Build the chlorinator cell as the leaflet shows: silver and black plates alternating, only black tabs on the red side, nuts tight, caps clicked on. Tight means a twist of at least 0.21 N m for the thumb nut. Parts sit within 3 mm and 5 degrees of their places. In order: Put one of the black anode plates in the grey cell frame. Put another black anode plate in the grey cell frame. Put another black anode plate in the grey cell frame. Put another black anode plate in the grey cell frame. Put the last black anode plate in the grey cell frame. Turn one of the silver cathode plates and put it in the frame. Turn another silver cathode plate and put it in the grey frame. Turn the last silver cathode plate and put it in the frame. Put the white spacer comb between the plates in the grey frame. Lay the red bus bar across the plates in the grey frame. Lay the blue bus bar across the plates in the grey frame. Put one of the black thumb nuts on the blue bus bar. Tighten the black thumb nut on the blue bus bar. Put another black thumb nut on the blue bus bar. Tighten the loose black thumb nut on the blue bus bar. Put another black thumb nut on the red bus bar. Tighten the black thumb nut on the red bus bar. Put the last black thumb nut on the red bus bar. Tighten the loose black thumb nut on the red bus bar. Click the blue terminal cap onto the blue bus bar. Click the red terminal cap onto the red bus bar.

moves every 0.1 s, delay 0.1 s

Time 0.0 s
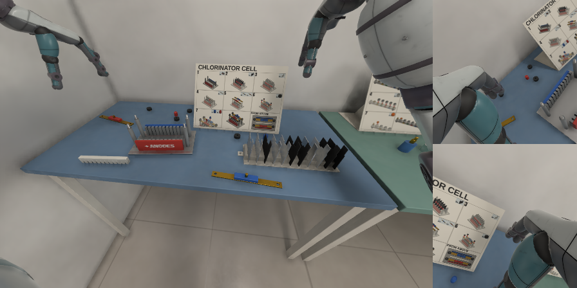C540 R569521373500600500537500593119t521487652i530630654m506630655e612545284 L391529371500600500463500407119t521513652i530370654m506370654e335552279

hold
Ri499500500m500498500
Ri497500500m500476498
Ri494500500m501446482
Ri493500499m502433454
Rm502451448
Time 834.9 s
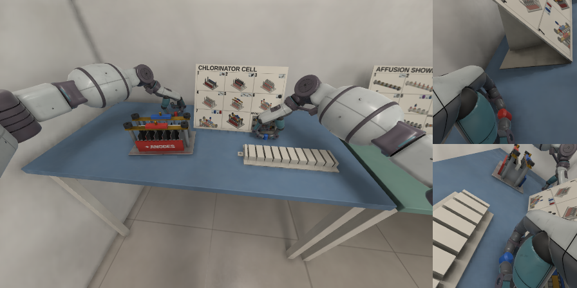C540 R555598380500600499401500517005t524538633i527574635m509554581e619554276 L441597434500600500416500446005t524462633i527427635m509446583e368538322

R500490500m500502499 L500490499
R500490500 L500490500m500499498
R499489500 L500490500
R497488500e501490502 L498488500
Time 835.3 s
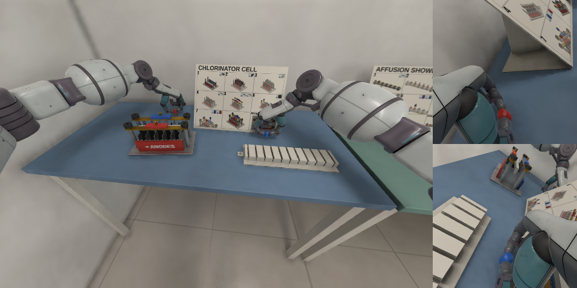C540 R555594380500600500401500517006t524538633i527574635m509556579e619553277 L441593434500600500416500446006t524462633i527427635m509446580e367537322

R494485500 L495484499m500499499
R489478498 L493476498
R485472498 L492469497e496488497
R483469498500500499500 L491466496
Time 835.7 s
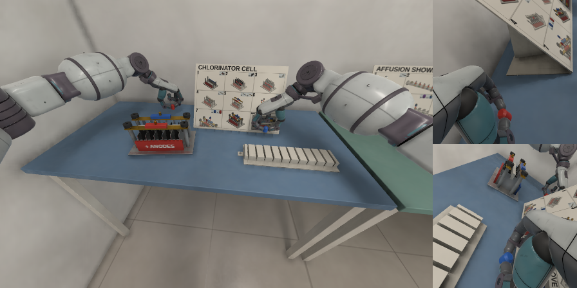C540 R552586380500600500401500517006t524538633i527574635m509556579e619548277 L438585433500600501416501446006t524462633i527427635m509445579e366535321

R482469498 L490467496
R480471498 L486471494
R478473499 L482474491
R473480499e492488508 L478478486
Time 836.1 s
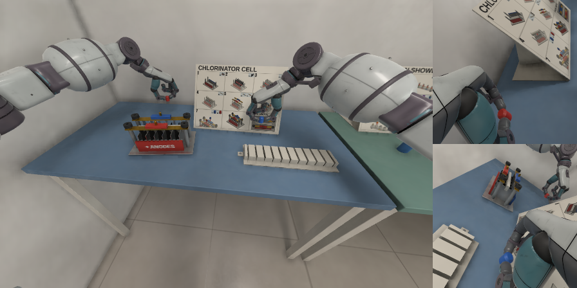C540 R544574379501600500401501517006t524538633i527574635m509556579e617543280 L433572431500600501416500446006t524462633i527427635m509444579e364532319

R469485499 L476482482499499500500e482493483
R467489499500501500500 L474486481
R466488500 L474485482500499500500
R465491498 L474488481500499500500
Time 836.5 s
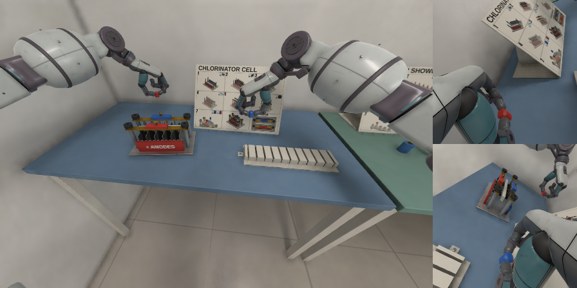C540 R532568379501600500402501518006t524538633i527574635m509556579e613538284 L424565425500600501417500445006t524462633i527427635m509444579e357529312

R466490498 L473487481499498500500
R466490498 L473487480
R467490499e486492510 L474488478499499500500
R466490499 L476491476500499500500e481499475
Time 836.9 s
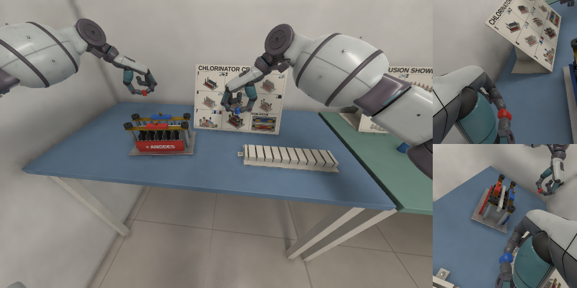C540 R517564378501600499402501518006t524538633i527574635m509556579e606536289 L413560416500600500418500443006t524462633i527427635m509444579e349529304

R467490499501501500500 L477495473
R466489499 L479496472500499500500
R466491498 L480501470499498500500
R466491499 L482501471
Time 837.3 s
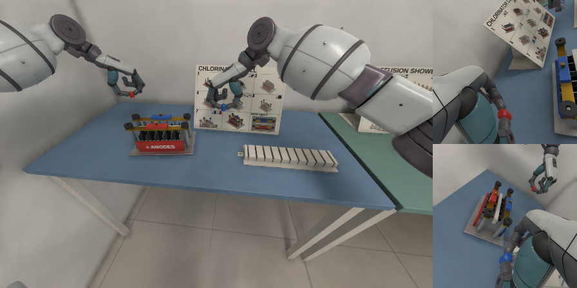C540 R504560378501600500402501518006t524538633i527574635m509556579e600533293 L404558405500600501419500441006t524462633i527427635m509444579e341530293

R466493500 L482501470499499500500
R465495501 L482500470499499500500
R463496502e476493511 L481500470e486506470
R464498502 L480501471499499500500
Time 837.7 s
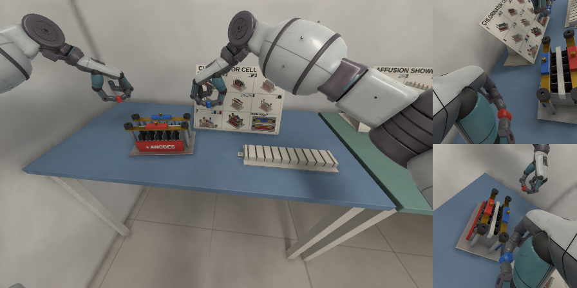C540 R489557378501600500402501518006t524538633i527574635m509556579e591531298 L396558393499600501420500440006t524462633i527427635m509444579e334530280

R466501503500501500500 L481501472499498500500
R467501503 L485500477
R467501502e476496508 L489501483
R466501502 L494501491
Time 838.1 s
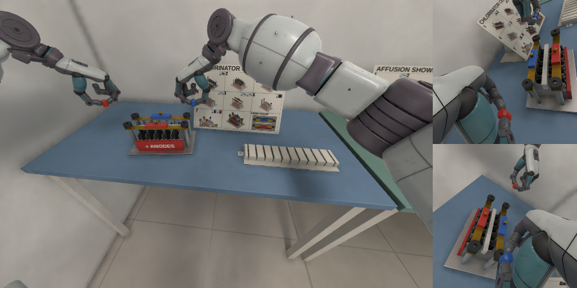C540 R475556379501600500402501519006t524538633i527574635m509556579e580528302 L389558382499600500421500438006t524462633i527427635m509444579e329531268

R465501502e476488506
R465502503501501501500e477478505
R465500502e476470503 L500500500e500503500
R465500502e474469503
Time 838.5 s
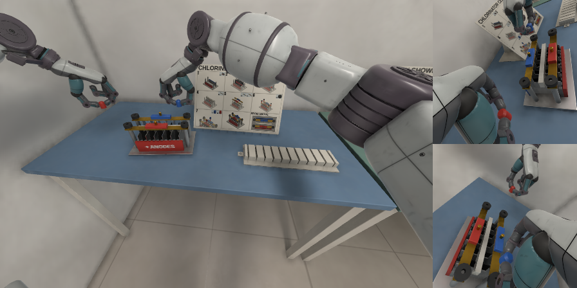C540 R461558380501600500402501520006t524538633i527574635m509556579e570524304 L388559381499600500421499438006t524462633i527427635m509444579e328532265

R464500502e471478503 Le500505500
R466504503
R469504503
R479513502500501500500 L501502500500500500500
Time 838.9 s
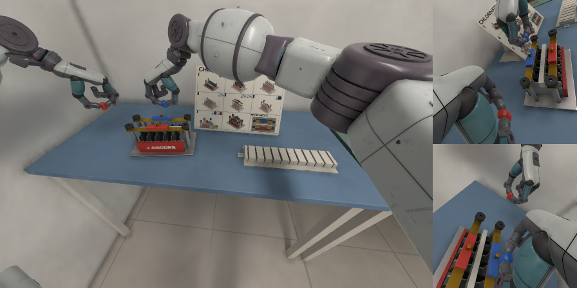C540 R446559381500600500402500520006t524538633i527574635m509556579e558516306 L388560381500600500421499438006t524462633i527427635m509444579e329534266

R489513502
R497509501 L500499500
hold
R501500500
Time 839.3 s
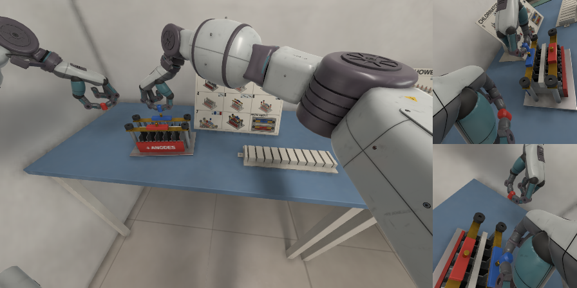C540 R442564382501600500402501521006t524538633i527574635m509556579e553519307 L388560381500600500421500438006t524462633i527427635m509444579e328534266

R500500500t502504499m500500499
Re499497500
hold
hold
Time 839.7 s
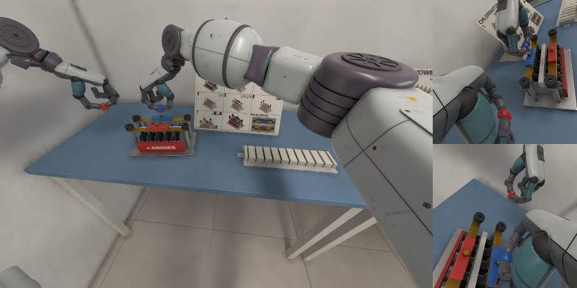C540 R442564382501600500402501521006t525538633i527574635m509556578e553520307 L388561381500600500421500438006t524462633i527427635m509444579e328535266

hold
hold
R499502500t501506498i501495498m500500501
R498504499t501509497i501492497
R498505499
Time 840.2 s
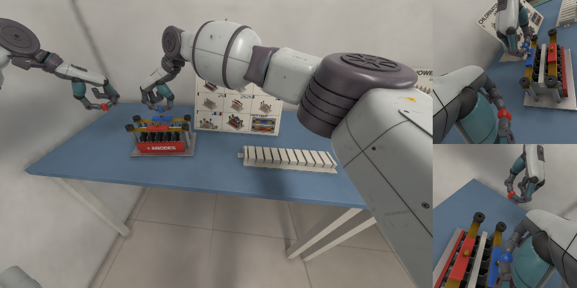C540 R442565382500600500402500521006t525538633i527574635m509556579e553519307 L388561381500600500421500438006t524462633i527427635m509444579e328534266

R499505500t501510497i502490496
R500503500i502490496
Rm500500499
hold
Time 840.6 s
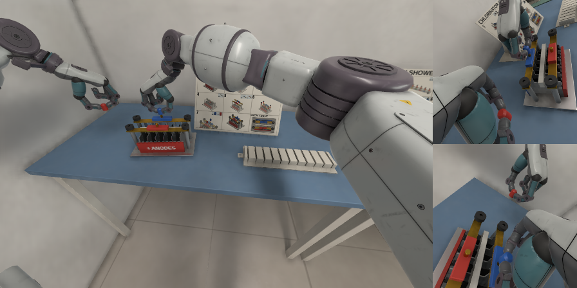C540 R441567382500600500402500521005t525539633i527573635m509556579e553521307 L388561381500600500421500438006t524462633i527427635m509444579e328534266

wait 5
R500501500
R500502500
R500503499
hold
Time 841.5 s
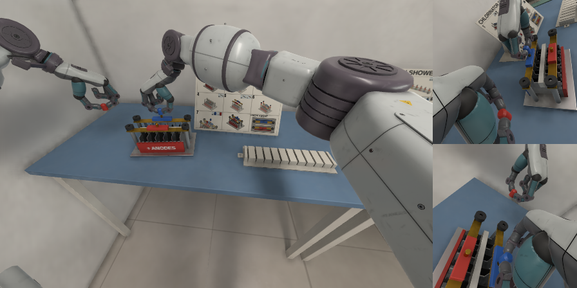C540 R441567382500600500402500521005t525539633i527573635m509556578e553521308 L388561381500600500421500438006t524462633i527427635m509444579e328534266

R500502500
hold
R500502500
hold
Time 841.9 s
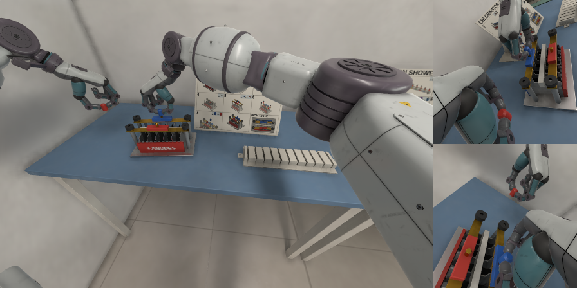C540 R441568382500600500402500521005t525539633i527573635m509556578e553521308 L388561381500600500421500438006t524462633i527427635m509444579e328534266

R500502499
R500502500
R500502500
R500501500
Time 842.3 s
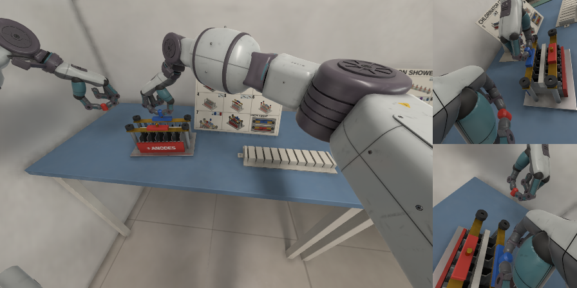C540 R441568382500600500402500521005t525539633i527573635m509556578e553522308 L388561381500600500421500438006t524462633i527427635m509444579e328534266

R500502500
R500502500
R500502500
R500501500
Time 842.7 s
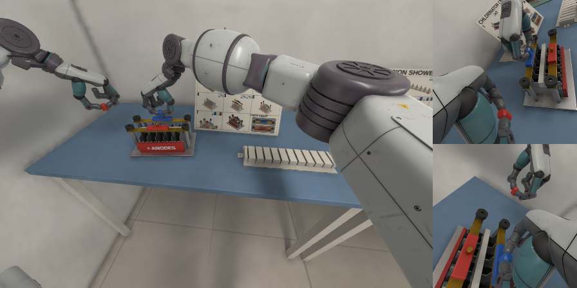C540 R441569382500600500402500521005t525539633i527573635m509556578e553522308 L388561381500600500421500438006t524462633i527427635m509444579e328534266

R500502500
hold
R500502500
hold
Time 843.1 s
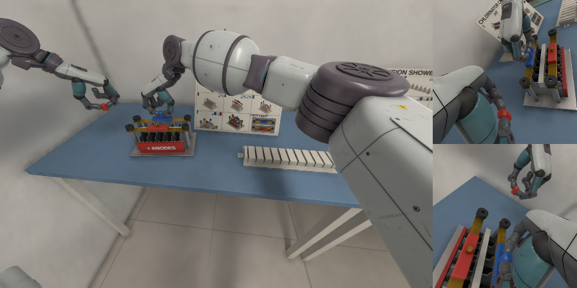C540 R441570382500600500402500521005t525539633i527573635m509556578e553523308 L388561381500600500421500438006t524462633i527427635m509444579e328534266

R500502500
R500502500
R500502500
R500502500
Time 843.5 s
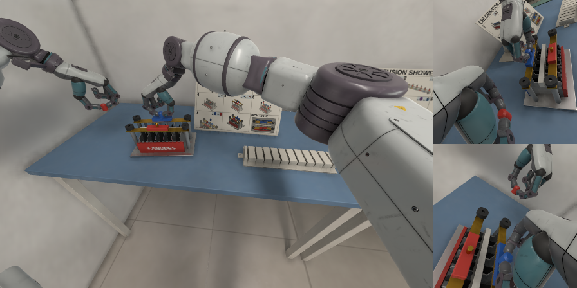C540 R441570382500600500402500521005t525539633i527573635m509556578e553523308 L388561381500600500421500438006t524462633i527427635m509444579e328534266

hold
hold
Rt502511496i502489494
R500503500t502513495i502487493
